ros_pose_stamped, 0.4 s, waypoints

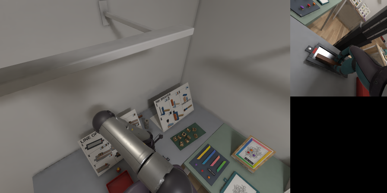R 265 -86 43, -4 8 -100, -99 -12 3, 9, tips 15 32 125, 25 55 126, 6 57 125, -10 43 56, -22 41 51. Base. Camera 17 118 989, 65 -32 -69, -44 -90 0
pose: {position: {x: 0.2653, y: -0.0857, z: 0.0434}, orientation: {x: -0.747, y: 0.663, z: 0.040, w: 0.016}}
gripper: {position: 0.0089}
thumb: {thumb_x: 0.0154, thumb_y: 0.0325, thumb_z: 0.1247}
index: {index_x: 0.0247, index_y: 0.0554, index_z: 0.1261}
middle: {middle_x: 0.0065, middle_y: 0.0573, middle_z: 0.1247}
ring: {ring_x: -0.0100, ring_y: 0.0431, ring_z: 0.0558}
little: {little_x: -0.0221, little_y: 0.0415, little_z: 0.0505}
base: {forward: 0.0000, left: 0.0000, turn_left: 0.000}

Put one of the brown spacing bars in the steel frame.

pose: {position: {x: 0.2658, y: -0.0919, z: 0.0345}, orientation: {x: -0.747, y: 0.664, z: 0.040, w: 0.016}}
gripper: {position: 0.0000}
thumb: {thumb_x: 0.0189, thumb_y: 0.0494, thumb_z: 0.1196}
index: {index_x: 0.0222, index_y: 0.0457, index_z: 0.1224}
middle: {middle_x: 0.0055, middle_y: 0.0513, middle_z: 0.1227}
ring: {ring_x: -0.0101, ring_y: 0.0432, ring_z: 0.0557}
little: {little_x: -0.0218, little_y: 0.0415, little_z: 0.0504}
base: {forward: -0.0002, left: -0.0001, turn_left: 0.000}
